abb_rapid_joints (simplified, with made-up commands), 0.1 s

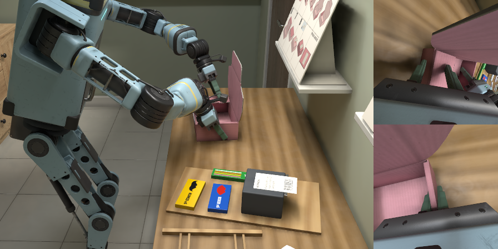R joints 76 28 -89 95 27 -70 79, 538 -110 21, 55 0 -84, 0 -100 0, 10. L joints 79 40 -82 96 63 -45 64, 546 112 80, 37 -47 -80, 0 -87 50, 47. Torso joints 472. Base. Camera 344 -1471 770, 4 89 -46, 100 -5 -1
T_ROB_R: MoveAbsJ [75.5,28.0,-89.0,95.1,27.0,-69.7,79.0], v10, fine, tool0;
T_ROB_R: g_MoveTo 9.7;
T_ROB_L: MoveAbsJ [78.9,40.2,-82.3,96.1,63.3,-45.1,63.8], v10, fine, tool0;
T_ROB_L: g_MoveTo 46.7;
Set_torso [471.9];
Set_base [0.0,0.0,0.0];

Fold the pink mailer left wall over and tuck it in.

T_ROB_R: MoveAbsJ [74.3,27.3,-89.8,93.5,23.4,-68.3,80.8], v150, fine, tool0;
T_ROB_R: g_MoveTo 8.8;
T_ROB_L: MoveAbsJ [79.1,39.8,-82.3,95.9,62.8,-45.2,64.0], v50, fine, tool0;
T_ROB_L: g_MoveTo 49.6;
Set_torso [471.1];
